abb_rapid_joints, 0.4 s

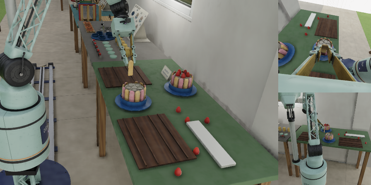R joints -38 22 119 -45 67 142, 579 152 206, 19 -68 -71, -96 -27 0, 25. Torso joints 15. Base. Camera 497 -1201 743, 9 88 -47, 100 -7 7
MoveAbsJ [-38.1,22.3,119.3,-45.0,67.0,141.8], vmax, fine, tool0;
g_MoveTo 25.2;
Set_torso [15.1];
Set_base [0.0,0.0,0.0];

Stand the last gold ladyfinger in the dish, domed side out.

MoveAbsJ [-38.1,22.5,119.4,-44.9,66.6,141.9], vmax, fine, tool0;
g_MoveTo 21.4;
Set_base [0.0,-0.1,0.8];
